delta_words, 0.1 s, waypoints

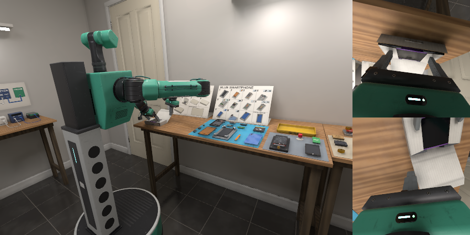R -70 376 1402, -19 98 9, -80 -21 57, 0. L -214 404 1365, 36 78 51, -82 0 57, 100. Base. Camera 449, -2 28 96, 100 7 0

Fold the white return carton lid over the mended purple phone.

R right 45 down 9 away 55 tipnear 12 ccw 1 tipright 3 open 1 L down 8 tipnear 1 cw 1 close 1 B500500500
